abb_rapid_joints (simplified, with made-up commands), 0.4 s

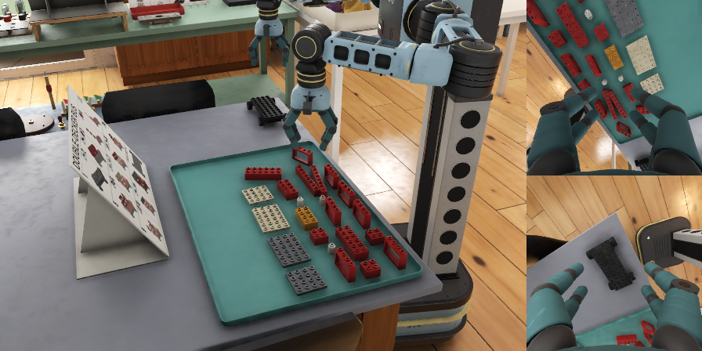R joints 63 55 -58 117 -99 105 73, 422 -217 932, -1 0 -100, -96 28 0, 80, tips 19 -48 131, 19 48 132, -19 48 132, -19 -48 132. L joints 94 86 -89 118 -87 94 16, 392 374 952, 0 -1 -100, 96 -27 1, 43, tips 19 29 131, 19 -30 132, -19 -30 132, -19 30 132. Torso joints 657. Base. Camera 574 1417 1510, -6 -85 -52, -100 9 -3
T_ROB_R: MoveAbsJ [63.1,55.0,-57.9,117.1,-99.3,105.3,72.7], v10, fine, tool0;
T_ROB_R: g_MoveTo 80.1;
T_ROB_R: Set_thumb [18.6,-48.4,131.4];
T_ROB_R: Set_index [18.6,47.9,131.5];
T_ROB_R: Set_middle [-18.6,47.9,131.6];
T_ROB_R: Set_ring [-18.6,-47.9,131.6];
T_ROB_L: MoveAbsJ [94.1,86.5,-88.9,117.7,-87.3,94.0,15.8], v10, fine, tool0;
T_ROB_L: g_MoveTo 43.5;
T_ROB_L: Set_thumb [18.6,29.4,131.4];
T_ROB_L: Set_index [18.6,-30.3,131.5];
T_ROB_L: Set_middle [-18.6,-30.3,131.5];
T_ROB_L: Set_ring [-18.6,30.3,131.5];
Set_torso [656.8];
Set_base [0.0,0.0,0.0];

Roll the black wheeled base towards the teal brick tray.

T_ROB_R: MoveAbsJ [62.5,49.0,-62.5,113.6,-104.2,102.3,57.5], v150, fine, tool0;
T_ROB_R: g_MoveTo 80.9;
T_ROB_R: Set_thumb [18.6,-48.7,131.3];
T_ROB_R: Set_index [18.6,48.3,131.5];
T_ROB_R: Set_middle [-18.6,48.3,131.5];
T_ROB_R: Set_ring [-18.6,-48.3,131.5];
T_ROB_L: MoveAbsJ [90.2,100.4,-90.3,115.6,-90.3,89.9,17.8], v300, fine, tool0;
T_ROB_L: g_MoveTo 39.9;
T_ROB_L: Set_thumb [18.6,27.8,131.3];
T_ROB_L: Set_index [18.6,-28.4,131.4];
T_ROB_L: Set_middle [-18.6,-28.4,131.4];
T_ROB_L: Set_ring [-18.6,28.4,131.4];
Set_torso [652.9];
Set_base [-0.1,0.1,0.0];
